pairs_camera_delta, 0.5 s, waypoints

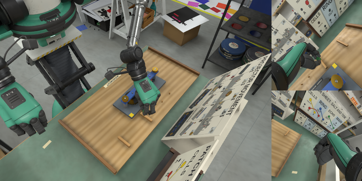R -248 90 511, -1 61 79, 71 56 -42, 0, tips 21 44 80, 17 48 124, 6 44 75, -10 40 66, -22 38 59. L 34 76 750, 2 65 76, -55 -63 55, 7, tips 16 -35 124, 24 -57 125, 6 -58 125, -10 -41 57, -21 -41 52. Base. Camera 724, 1 -61 -79

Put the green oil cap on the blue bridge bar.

R: position x=+0 y=+0 z=+0 thumb thumb_x=+0 thumb_y=+0 thumb_z=+0 index index_x=+0 index_y=+0 index_z=+0 middle middle_x=+0 middle_y=+0 middle_z=+0 ring ring_x=+0 ring_y=+0 ring_z=+0 little little_x=+0 little_y=+0 little_z=+1 | L: position x=+3 y=-116 z=+45 rotation rx=+0.4 ry=-8.5 rz=-10.5 grip=-7 thumb thumb_x=+1 thumb_y=-11 thumb_z=-4 index index_x=-1 index_y=+6 index_z=-2 middle middle_x=+0 middle_y=+5 middle_z=-2 ring ring_x=-1 ring_y=-1 ring_z=-1 little little_x=+0 little_y=-2 little_z=-1 | base forward=+0 left=+0 turn_left=+0.0
